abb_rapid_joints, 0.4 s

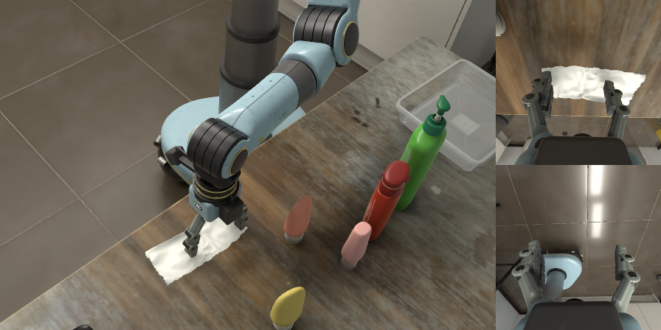R joints 55 0 28 0 -81 0, 628 -241 757, 0 0 -100, 0 -100 0, 104. L joints 35 23 61 20 -97 78, 534 445 778, -1 -1 -100, 100 -2 -1, 80. Torso joints 450. Camera 876 803 1576, -48 -42 -77, -72 69 7
T_ROB_R: MoveAbsJ [54.5,0.0,28.4,0.0,-80.9,0.0], vmax, fine, tool0;
T_ROB_R: g_MoveTo 104.0;
T_ROB_L: MoveAbsJ [35.0,23.3,61.1,20.2,-96.6,77.9], vmax, fine, tool0;
T_ROB_L: g_MoveTo 79.6;
Set_torso [449.9];

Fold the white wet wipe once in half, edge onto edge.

T_ROB_R: MoveAbsJ [54.6,0.0,28.2,0.0,-80.8,0.0], vmax, fine, tool0;
T_ROB_L: MoveAbsJ [27.6,28.3,77.9,26.9,-105.4,84.9], vmax, fine, tool0;
